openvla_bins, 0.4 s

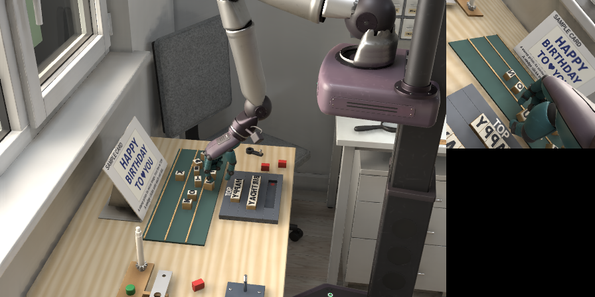R -11 83 1661, 0 86 51, -98 11 -17, 18, tips 15 24 124, 15 70 125, 6 43 74, -10 40 66, -21 39 60. Base. Camera 986, 0 -86 -51

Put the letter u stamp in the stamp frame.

118 131 124 128 176 157 46 128 128 128 128 128 128 128 128 128 128 128 128 128 128 128 128 128 128
